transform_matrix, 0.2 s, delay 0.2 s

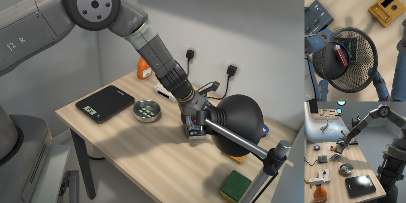R 218 -544 893, 18 -58 -80, -68 51 -53, 71, tips 0 -46 123, 84 0 118, 0 38 122, -76 0 121. Camera -284 -302 1357, 78 -11 -62, -9 -99 7
matrix: -0.711 -0.680 0.180 0.218 -0.636 0.511 -0.578 -0.544 0.301 -0.526 -0.796 0.893; gripper: 0.071; thumb: 0.000 -0.046 0.123; index: 0.084 0.000 0.118; middle: 0.000 0.038 0.122; ring: -0.076 0.000 0.121

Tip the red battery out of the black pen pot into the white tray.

matrix: -0.755 -0.535 0.378 0.258 -0.649 0.534 -0.541 -0.553 0.088 -0.654 -0.751 0.883; gripper: 0.056; thumb: 0.000 -0.012 0.112; middle: 0.000 -0.007 0.098
